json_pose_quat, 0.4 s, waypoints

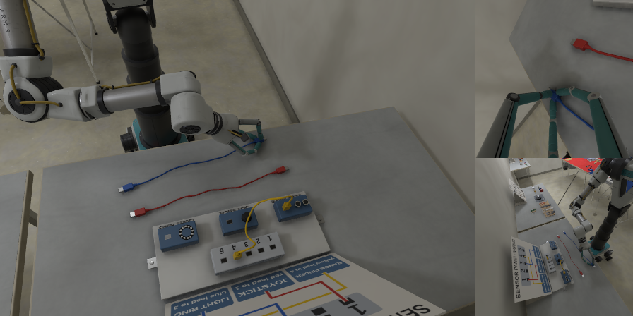R 433 248 814, -2 72 -69, 3 -69 -72, 12, tips 0 -10 200, 13 5 199, -12 5 199. Camera 850 -62 1503, -46 28 -84, 39 92 9
{"arm": {"position": [0.433, 0.248, 0.814], "rotation": [0.393, -0.919, -0.017, 0.005], "gripper": 0.012, "thumb": [0.000, -0.010, 0.200], "index": [0.013, 0.005, 0.199], "middle": [-0.012, 0.005, 0.199]}}

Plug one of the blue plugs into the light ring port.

{"arm": {"position": [0.433, 0.248, 0.821], "rotation": [0.391, -0.920, -0.017, 0.006], "thumb": [0.000, 0.007, 0.192], "index": [-0.012, -0.007, 0.188], "middle": [0.012, -0.007, 0.189]}}
